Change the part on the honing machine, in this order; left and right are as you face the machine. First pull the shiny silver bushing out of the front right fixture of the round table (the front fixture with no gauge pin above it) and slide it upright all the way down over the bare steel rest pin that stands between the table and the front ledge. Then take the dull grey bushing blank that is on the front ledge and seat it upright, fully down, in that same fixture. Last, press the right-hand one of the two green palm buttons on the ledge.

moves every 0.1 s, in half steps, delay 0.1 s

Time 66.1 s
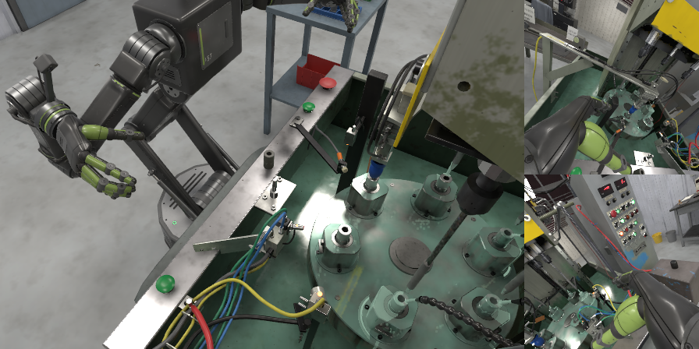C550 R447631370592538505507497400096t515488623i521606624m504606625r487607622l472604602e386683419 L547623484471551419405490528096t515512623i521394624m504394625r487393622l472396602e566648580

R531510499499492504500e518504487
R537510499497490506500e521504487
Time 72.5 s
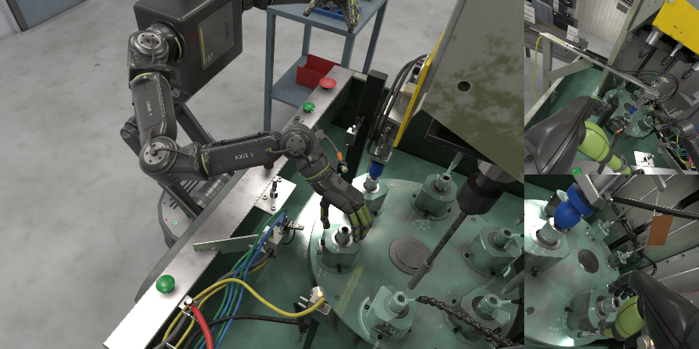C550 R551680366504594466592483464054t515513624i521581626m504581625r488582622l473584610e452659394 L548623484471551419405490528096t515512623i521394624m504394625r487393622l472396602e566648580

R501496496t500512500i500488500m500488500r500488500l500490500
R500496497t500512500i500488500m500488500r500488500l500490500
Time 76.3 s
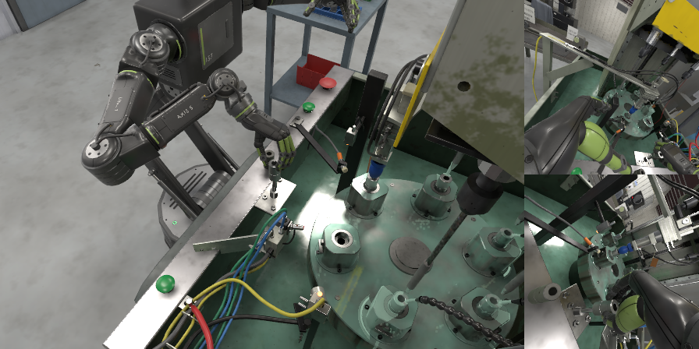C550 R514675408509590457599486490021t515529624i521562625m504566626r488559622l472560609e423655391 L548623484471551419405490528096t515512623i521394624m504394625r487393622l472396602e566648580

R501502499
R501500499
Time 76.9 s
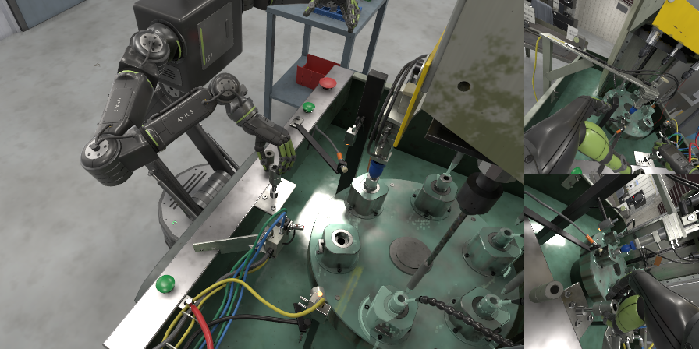C550 R514677407508590458599487490021t515529624i521562625m504566626r488559622l472560609e423656391 L548623484471551419405490528096t515512623i521394624m504394625r487393622l472396602e566648580

hold
hold
R500510500506498503500
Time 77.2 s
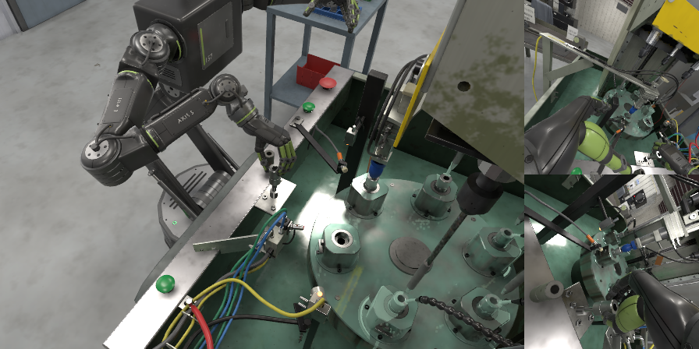C550 R514678407507591458599487490021t515529624i521562625m504566626r488559622l472560609e423656391 L548623484471551419405490528096t515512623i521394624m504394625r487393622l472396602e566648580

R501524499511498505500
R500530497509500506500
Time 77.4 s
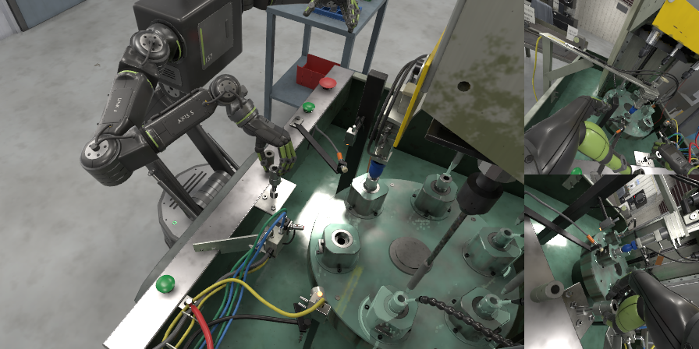C550 R514679407507591460599488491021t515529624i521562625m504566626r488559622l472560609e423656391 L548623484471551419405490528096t515512623i521394624m504394625r487393622l472396602e566648580

R500528497506500503500
R500524500503500503500
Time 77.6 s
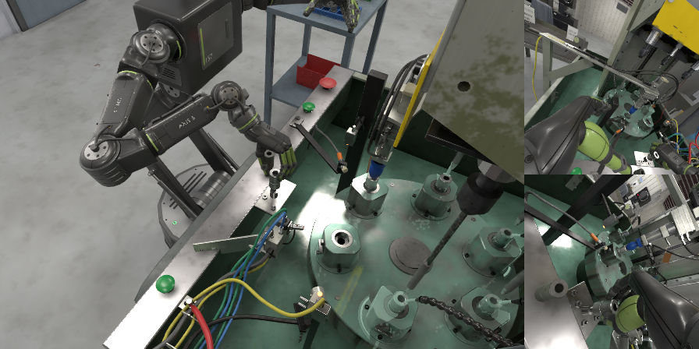C550 R514682407505593463599491490021t515529624i521562625m504566626r488559622l472560609e422657391 L548623484471551419405490528096t515512623i521394624m504394625r487393622l472396602e566648580

R499516501
R497508503500500500500
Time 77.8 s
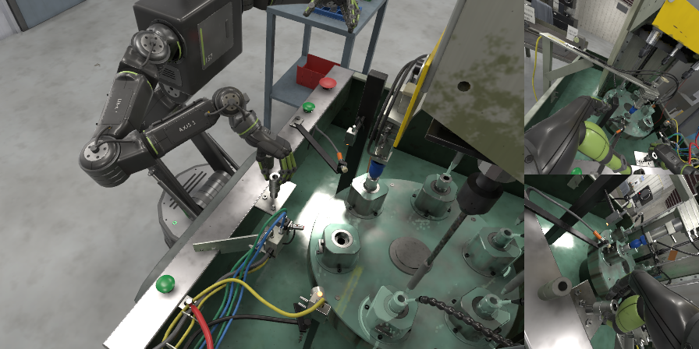C550 R515685407504594465599492490021t515529624i521562625m504566626r488559622l472560609e422657391 L548623484471551419405490528096t515512623i521394624m504394625r487393622l472396602e566648580

R497502503
Rt501516495i500492498m501492497
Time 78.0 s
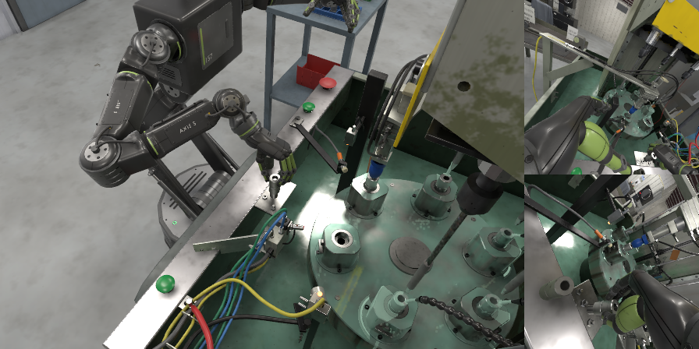C550 R515686407504593465599492490021t515529624i521562625m504566626r488559622l472560609e421658392 L548623484471551419405490528096t515512623i521394624m504394625r487393622l472396602e566648580

hold
Rt501513497i500494499m501494498
Rt500504499i499498499m500498499
R499500501t500499500i499501500m500501500r500501500l500501500
R499498501t500497500i500503500m500503500r500504500l500504500
R499494501t500495500i500505500m500505500r500506500l500506500
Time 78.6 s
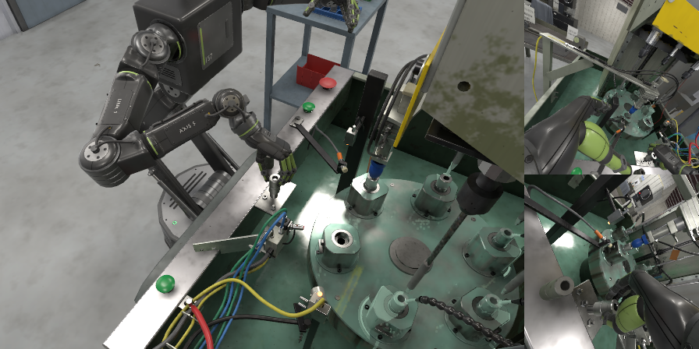C550 R515686407504594465599492490023t515528624i521563625m504567626r488559622l473561609e421658392 L548623484471551419405490528096t515512623i521394624m504394625r487393622l472396602e566648580

R499482501t500483500i500519499m500516499r500520500l499518501
R499466504t500485500i500517500m500513500l500515501
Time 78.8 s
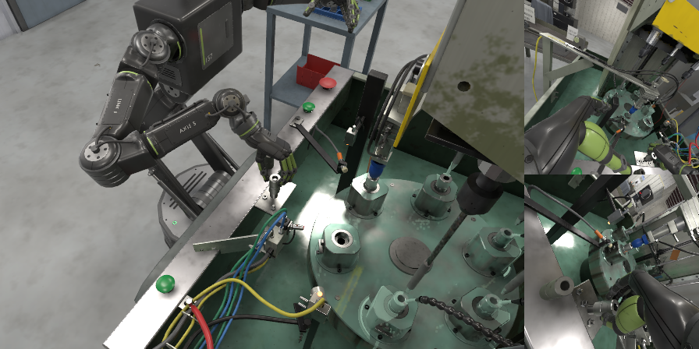C550 R515686407504594465599492490027t515526624i521565625m504569626r488562622l473564609e421658391 L548623484471551419405490528096t515512623i521394624m504394625r487393622l472396602e566648580

R497450511501492499500t500490500i500512500m500508500l501513500
R495444520503484497500i500503500r500507499l501508499e493474496
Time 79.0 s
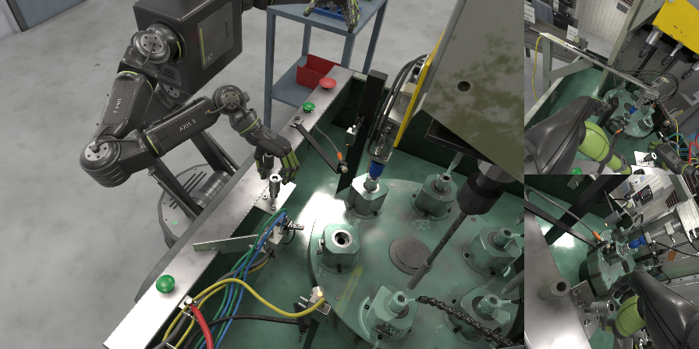C550 R515683407504594465599492490050t515515624i521578625m504580625r488575622l472576610e422657391 L548623484471551419405490528096t515512623i521394624m504394625r487393622l472396602e566648580

R489464534503476497500
R487486548504468496500r500502500
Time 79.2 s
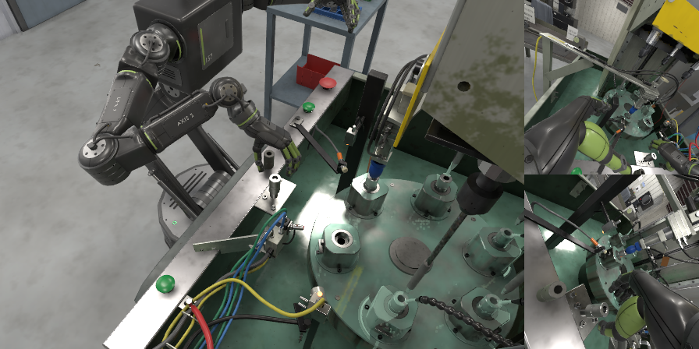C550 R514677409507594466600491496055t515512624i521582625m504582626r488580622l473581610e422654391 L548623484471551419405490528096t515512623i521394624m504394625r487393622l472396602e566648580

R487500551506466494500
R488504550506466494500
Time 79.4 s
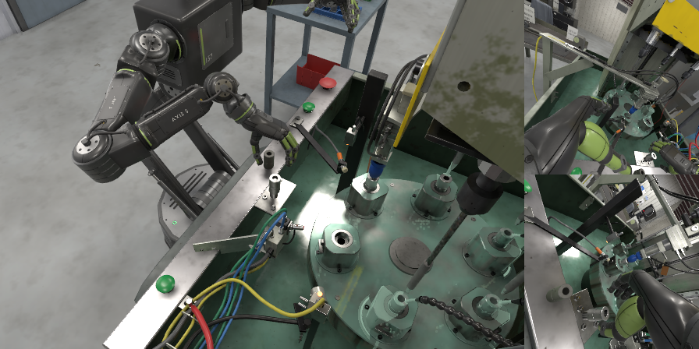C550 R513675412511594467599490505055t515512624i521581625m504581626r487582621l473583609e419653391 L548623484471551419405490528096t515512623i521394624m504394625r487393622l472396602e566648580

R490508548504464496500
R488510547506466497500
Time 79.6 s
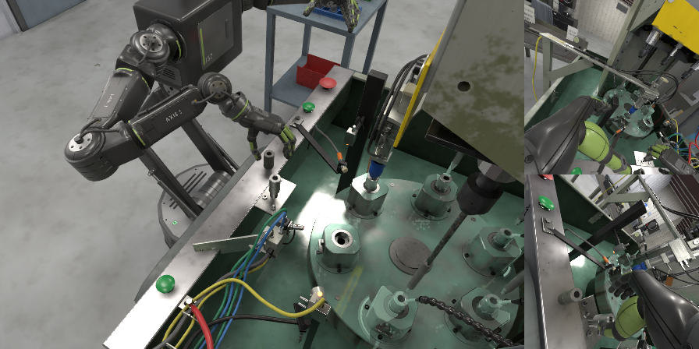C550 R512676419518594472597487520055t515512624i521581625m504581626r487582622l473584609e415652392 L547623484471551419405490528096t515512623i521394624m504394625r487393622l472396602e566648580

R489512543506472497500
R491512538504476496500
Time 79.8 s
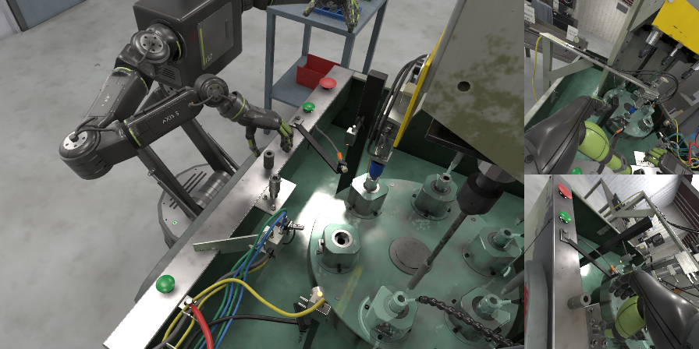C550 R511677424522594476593486533055t515512624i521581625m504581626r488582622l473584609e413651392 L548623484471551419405490528096t515512623i521394624m504394625r487393622l472396602e566648580

R492510531503482497500
R495508523501488499500
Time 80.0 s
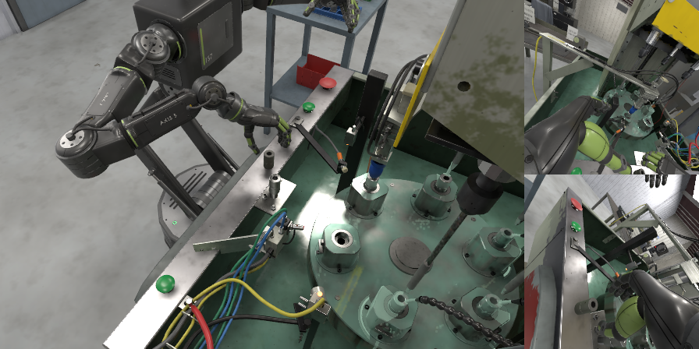C550 R510679428526594480590484541055t515512624i521581625m504581626r487582622l473584609e411651393 L548623484471551419405490528096t515512623i521394624m504394625r487393622l472396602e566648580

hold
R497500506
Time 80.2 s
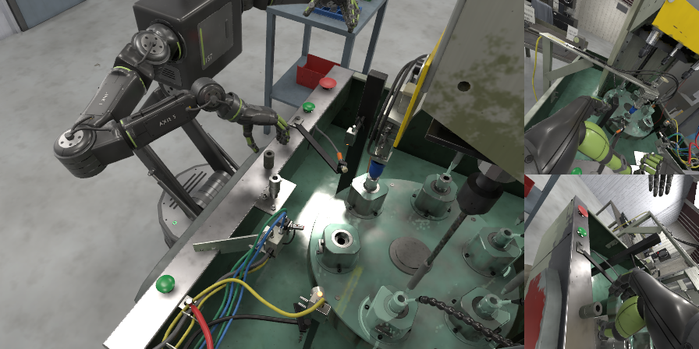C550 R510680431528594481588483545055t515512624i521581625m504581626r487582622l473584609e410651393 L548623484471551419405490528096t515512623i521394624m504394625r487393622l472396602e566648580

hold
hold
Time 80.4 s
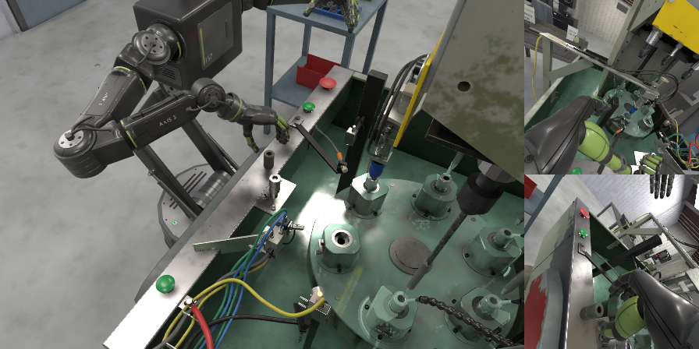C550 R510680431528594482587483546055t515512624i521581625m504581626r488582622l473584609e410651393 L548623484471551419405490528096t515512623i521394624m504394625r487393622l472396602e566648580

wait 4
R499500501
hold
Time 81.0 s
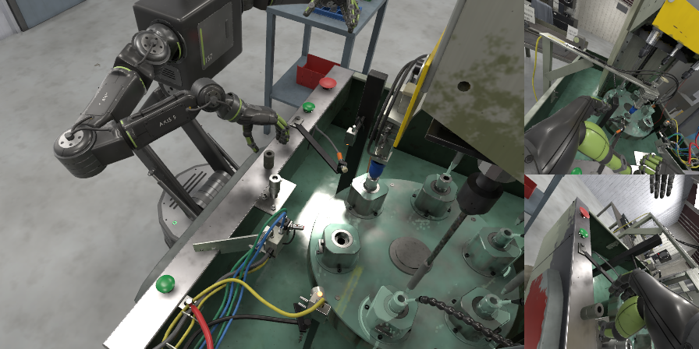C550 R510680431528594482587483546055t515512624i521581625m504581626r487582622l473584609e410651393 L548623484471551419405490528096t515512623i521394624m504394625r487393622l472396602e566648580

R499498501
hold
R499506501
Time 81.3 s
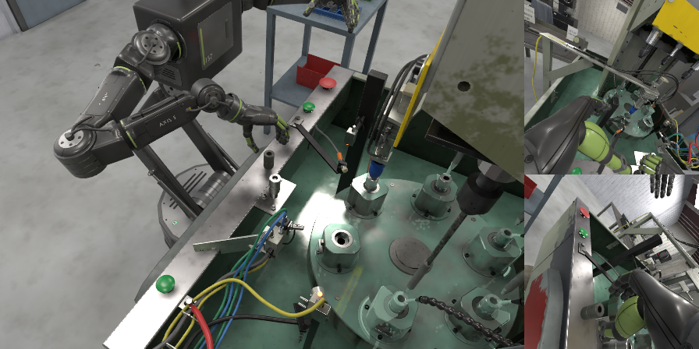C550 R510680431527594482587483546055t515512624i521581625m504581626r488582622l473584609e410651393 L548623484471551419405490528096t515512623i521394624m504394625r487393622l472396602e566648580

R499524501
R497536500
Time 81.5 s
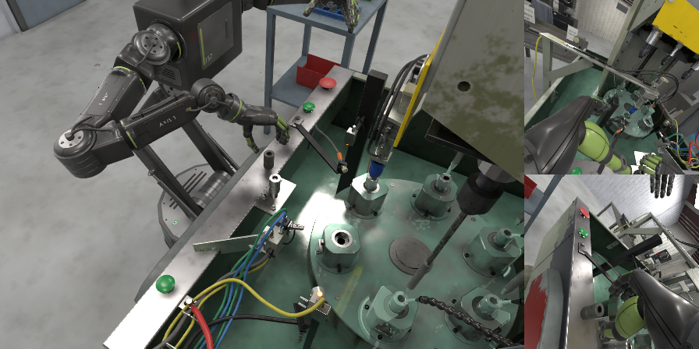C550 R510681431527594482587483546055t515512624i521581625m504581626r488582622l473584609e410651393 L548623484471551419405490528096t515512623i521394624m504394625r487393622l472396602e566648580

R497538500
R497532500500502500500
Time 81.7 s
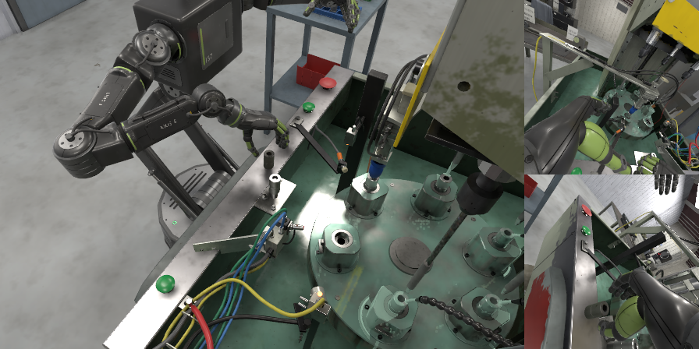C550 R510685431527594482588483545055t515512624i521581625m504581626r488582622l473584609e409652393 L548623484471551419405490528096t515512623i521394624m504394625r487393622l472396602e566648580

R497522500
R499514501
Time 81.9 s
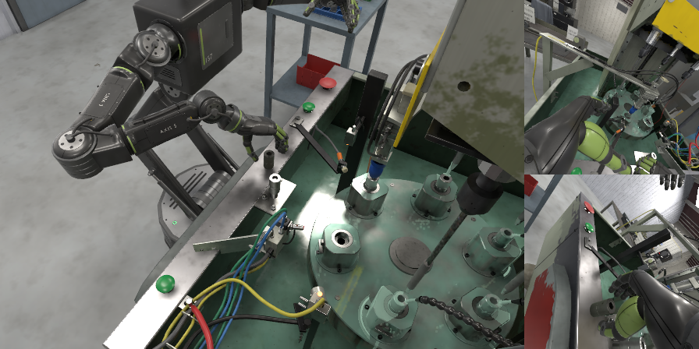C550 R510688431527594482588483545055t515512624i521581625m504581626r488582622l473584609e408653394 L548623484471551419405490528096t515512623i521394624m504394625r487393622l472396602e566648580

hold
hold
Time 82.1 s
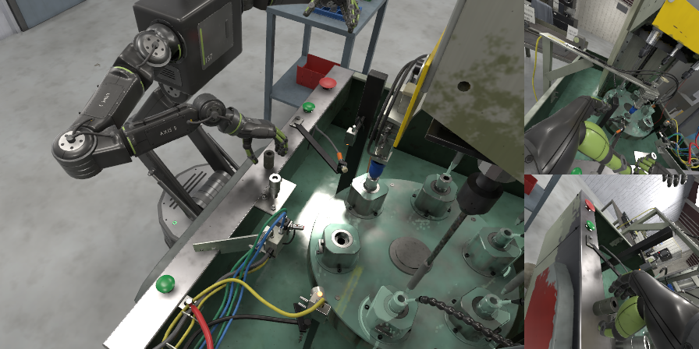C550 R510691431527594482588483545055t515512624i521581625m504581626r487582622l473584609e408653394 L548623484471551419405490528096t515512623i521394624m504394625r487393622l472396602e566648580

hold
R499498501t500513500i500488500m500488499r500488500l500488500
hold
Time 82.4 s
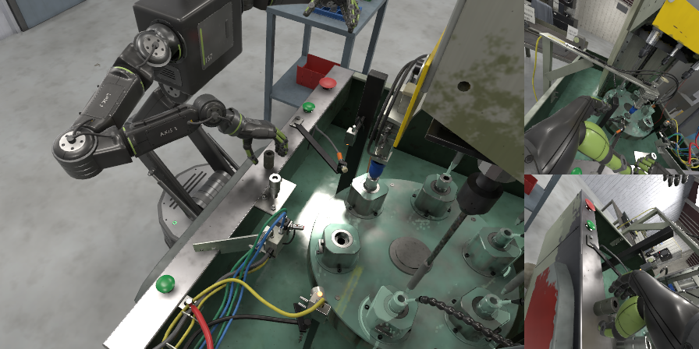C550 R510691431527594482588483545055t515512624i521581625m504581626r488582622l473584609e408653394 L548623484471551419405490528096t515512623i521394624m504394625r487393622l472396602e566648580

R499500501t500512500i500488500m500487500r500488500l500489500
Rt500510500i500489500m500489500r500489500l500489500
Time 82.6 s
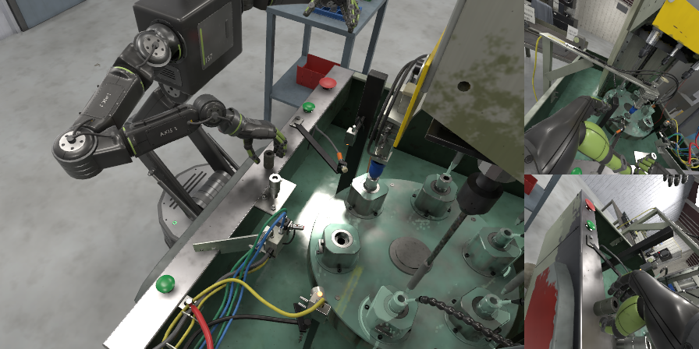C550 R510691431527594482588483545037t515521624i521573625m504573625r487574622l473575609e408653394 L548623484471551419405490528096t515512623i521394624m504394625r487393622l472396602e566648580

Rt501499500i500500499m500501500r500495500l500496500
Rt501504499i500499499m500501499
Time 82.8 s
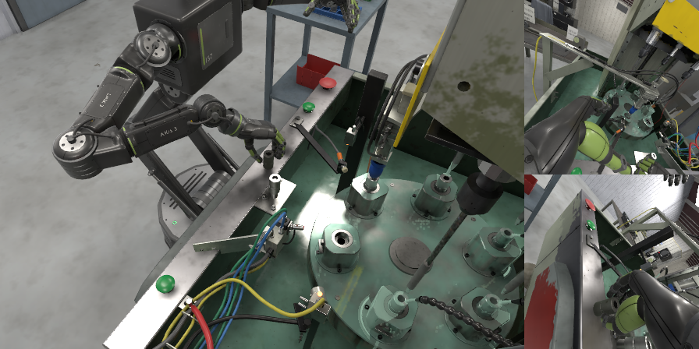C550 R510691431527594482588483545027t515526624i521567625m504568626r487568622l473570609e408654394 L548623484471551419405490528096t515512623i521394624m504394625r487393622l472396602e566648580

Rt502512496i500497498m500500498
R497496503t502519494i500489498m500493498r500497500l500497500
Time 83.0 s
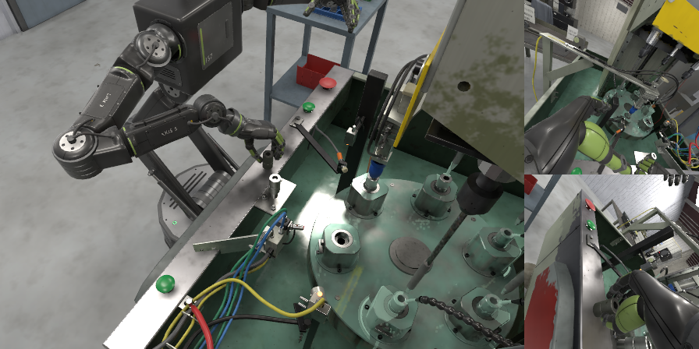C550 R510691431527594482588483545028t515526624i521567625m504569625r487565622l473567609e408654394 L548623484471551419405490528096t515512623i521394624m504394625r487393622l472396602e566648580

R499486501t501514496i500491499l500496500
R499476501t500509498i499492499
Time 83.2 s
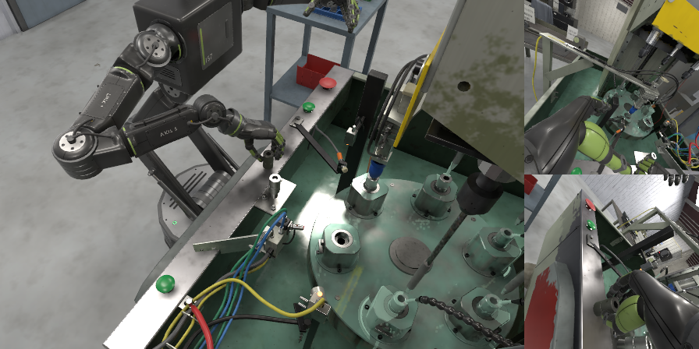C550 R510691431527595482588483545023t516530623i521566624m504569625r487565622l473568609e408653394 L548623484471551419405490528096t515512623i521394624m504394625r487393622l472396602e566648580

R499464501
R501452499t500510497i499494498m501495499
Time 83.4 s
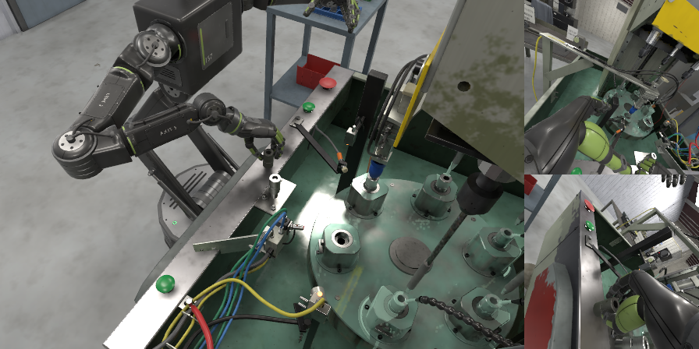C550 R510689431527595482588483545022t516530623i521565625m503568625r487562622l473564609e408653394 L548623484471551419405490528096t515512623i521394624m504394625r487393622l472396602e566648580

R507438490500504500500t500515496i500492498m501495499r500499500l500499500
R512434476500508500500t500517495m501494498
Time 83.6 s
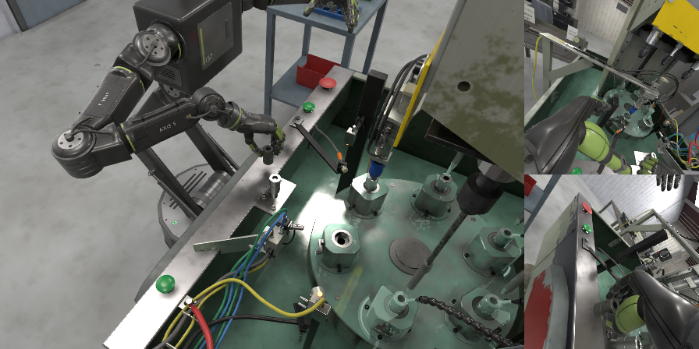C550 R510685430527594482588483545022t516529624i521564625m503567625r487562622l473564609e409652393 L548623484471551419405490528096t515512623i521394624m504394625r487393622l472396602e566648580

R523438453500516500500t500519494i500490497m500493498l500499500
R533448432500524500500r500499500
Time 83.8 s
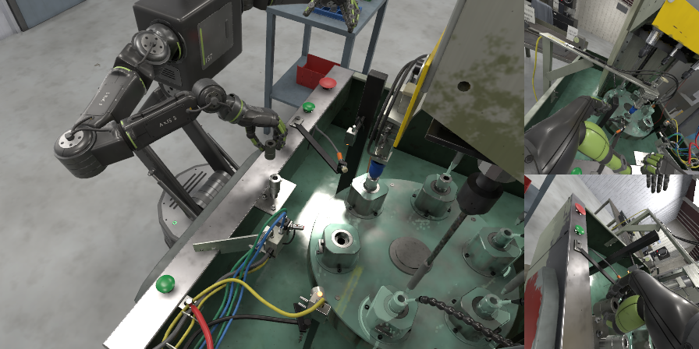C550 R511678428527595481589483542022t516529624i521565625m504567625r488562622l473563609e411651393 L548623484471551419405490528096t515512623i521394624m504394625r487393622l472396602e566648580

R538462420500528500500i499489496m500491497r500498500l500498500
R541472414499532499500i499489497m501491497
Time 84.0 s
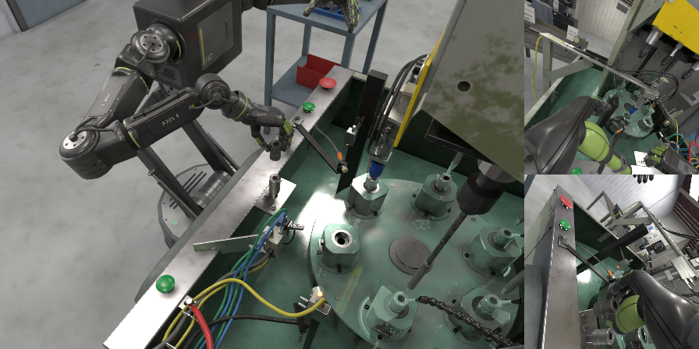C550 R515672420525595479593484534021t516530624i522564625m503567626r488561622l473563609e414651392 L548623484471551419405490528096t515512623i521394624m504394625r487393622l472396602e566648580

R542480413499534499500e539502494
R544482414499536499500
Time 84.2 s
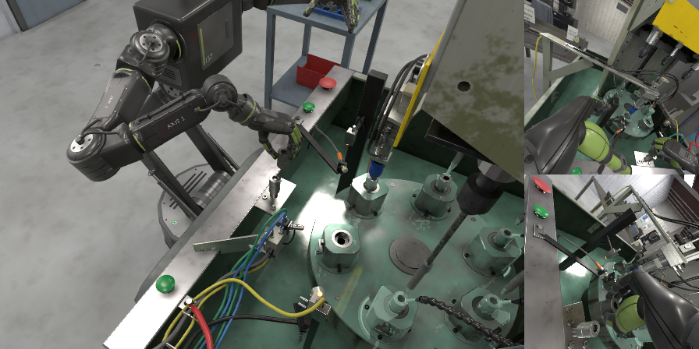C550 R518670413523595477595484526021t516530624i521564625m503567626r488560622l473562609e418652391 L548623484471551419405490528096t515512623i521394624m504394625r487393622l472396602e566648580

R547486417497536500500
R550492420497536500500
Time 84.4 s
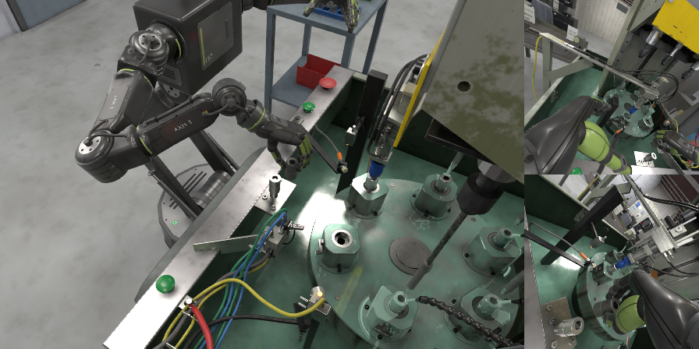C550 R523668403520595475598483514021t515530624i521564625m504567626r488559622l473561609e423652390 L548623484471551419405490528096t515512623i521394624m504394625r487393622l472396602e566648580

R554498421499536499500
R555502425499534499500
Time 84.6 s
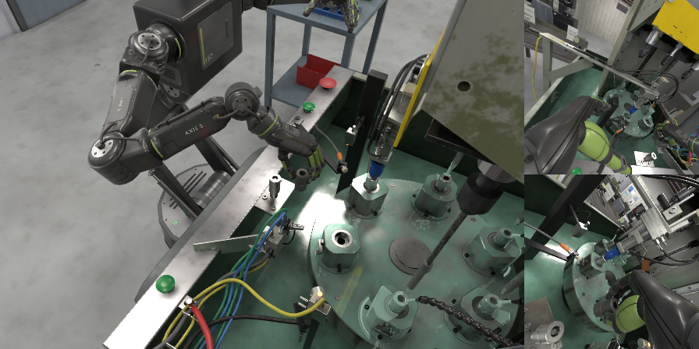C550 R530667392515595472599484497021t515529624i521564625m504567626r488559622l473561609e430654390 L548623484471551419405490528096t515512623i521394624m504394625r487393622l472396602e566648580

R551506433497528500500
R548508441496524499500
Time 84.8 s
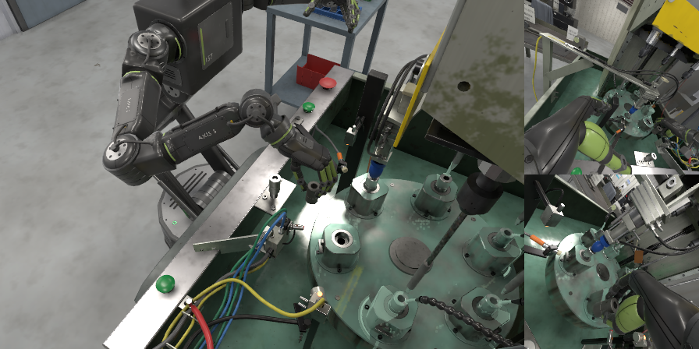C550 R536668383511595471597484484021t515529624i521564625m504567626r488559622l473561609e437655390 L548623484471551419405490528096t515512623i521394624m504394625r487393622l472396602e566648580

R543510450497522500500
R539510457497518500500
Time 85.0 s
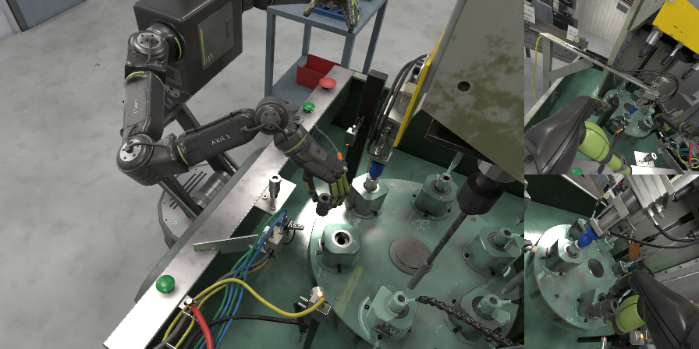C550 R541669376508595469596484475021t515530624i521564625m504567626r488559622l473561609e443655391 L548623484471551419405490528096t515512623i521394624m504394625r487393622l472396602e566648580

R532508464497512497500
R526508473497510497500e528494505
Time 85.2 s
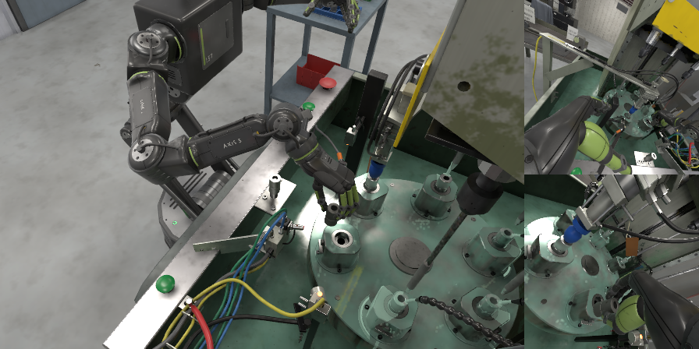C550 R546670371505595469594484469021t515530624i521564625m504567626r488559622l473561609e449655392 L548623484471551419405490528096t515512623i521394624m504394625r487393622l472396602e566648580

R519504480e524492504
R513500487497504500500
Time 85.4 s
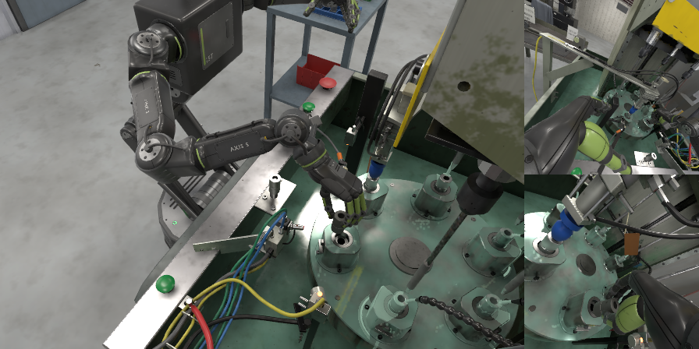C550 R549672368505595469592484465021t515530624i521564625m504567626r488559622l473561609e452655393 L548623484471551419405490528096t515512623i521394624m504394625r487393622l472396602e566648580

R506500494
hold
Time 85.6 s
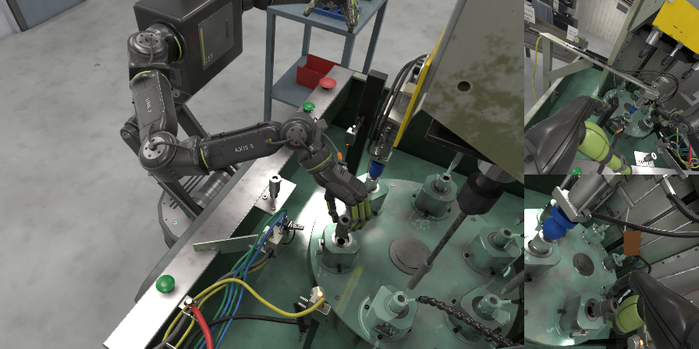C550 R551672366504595468592484464021t515530624i521564625m504567626r488559622l473561609e453655393 L548623484471551419405490528096t515512623i521394624m504394625r487393622l472396602e566648580

hold
hold
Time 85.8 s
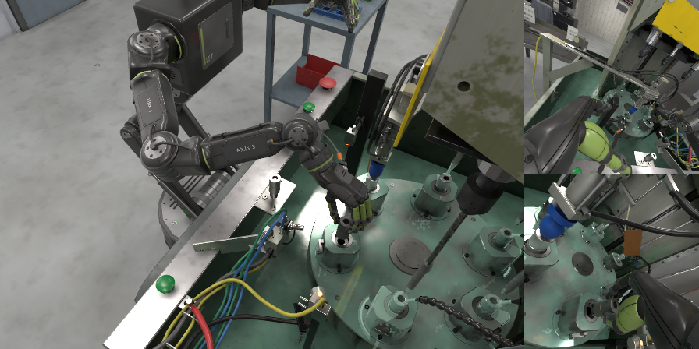C550 R551672366504595468592483464021t515530624i521564625m504567626r488559622l473561609e454655393 L548623484471551419405490528096t515512623i521394624m504394625r487393622l472396602e566648580

R497504503497500486500
R496512504491500475500
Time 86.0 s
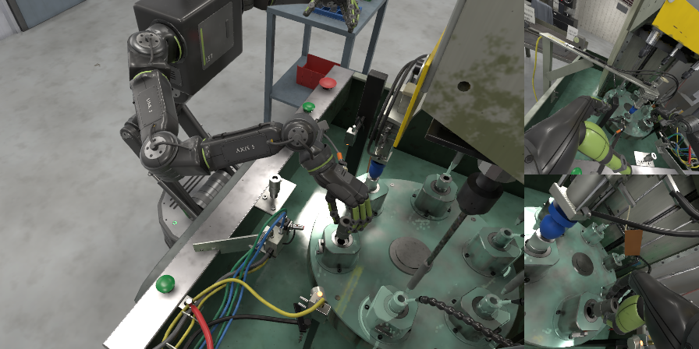C550 R551672366506594467591482464021t515530624i521564625m504567626r488559622l473561609e454655393 L548623484471551419405490528096t515512623i521394624m504394625r487393622l472396602e566648580

R493516504493500482500
R496516504
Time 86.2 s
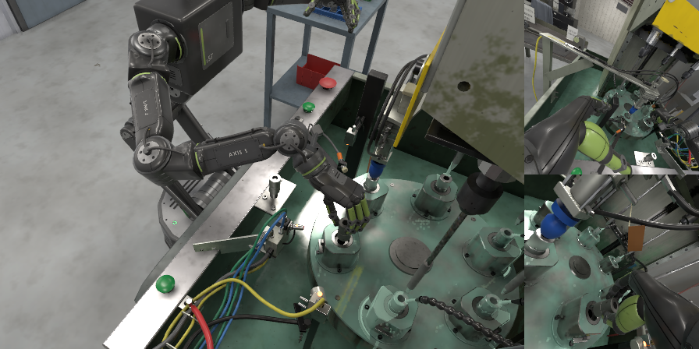C550 R551675366514592464589472464021t515530624i521563625m504567626r488559622l473561609e449658393 L548623484471551419405490528096t515512623i521394624m504394625r487393622l472396602e566648580

R500512503
R499506504
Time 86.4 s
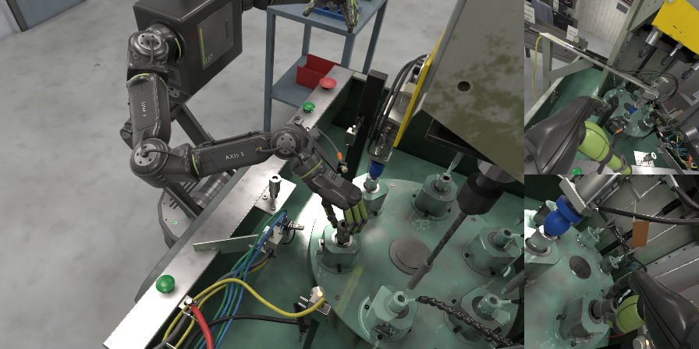C550 R551677366515592464589471464021t515530624i521563625m504567626r488559622l473561609e447659393 L547623484471551419405490528096t515512623i521394624m504394625r487393622l472396602e566648580

R496500504
hold
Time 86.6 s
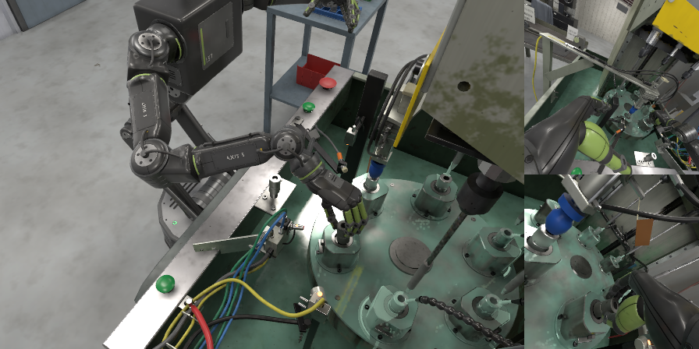C550 R551677366515592464589471464021t515530624i521563625m504567626r488559622l473561609e447660393 L548623484471551419405490528096t515512623i521394624m504394625r487393622l472396602e566648580

R494500503501500501500
R497500503503500503500
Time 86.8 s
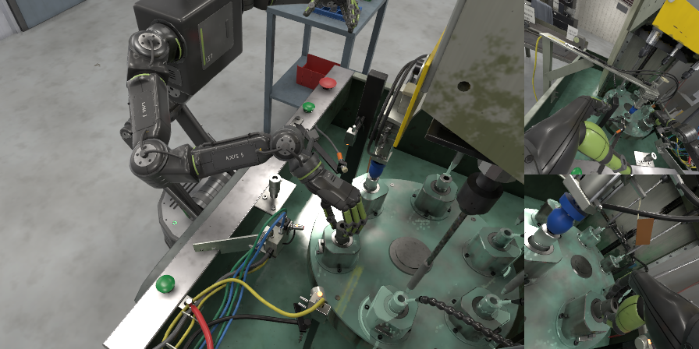C550 R550678366515592464589471464021t515530624i521563625m504567626r488559622l473561609e447660393 L548623484471551419405490528096t515512623i521394624m504394625r487393622l472396602e566648580

R501502499502500507500t502518495
R506504500503500511500
